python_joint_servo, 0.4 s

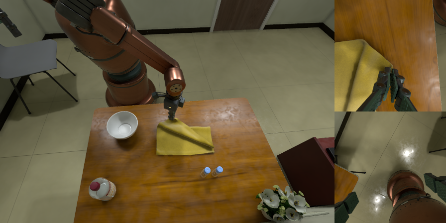R joints 153 39 -91 74 -45 100 -112, 504 81 391, 0 0 -100, 0 -100 0, 138. L joints 150 63 104 120 61 46 -28, 234 698 36, -1 -1 -100, -95 -32 1, 3. Torso joints 122. Camera 586 941 739, -43 -33 -84, -63 77 1
right.servo_j([2.666, 0.683, -1.586, 1.287, -0.782, 1.748, -1.957])
right.gripper.move(0.138)
left.servo_j([2.625, 1.100, 1.820, 2.095, 1.067, 0.805, -0.487])
left.gripper.move(0.003)
torso.move(0.122)

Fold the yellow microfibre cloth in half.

left.servo_j([2.578, 0.986, 1.787, 1.968, 0.970, 0.999, -0.294])
left.gripper.move(0.000)
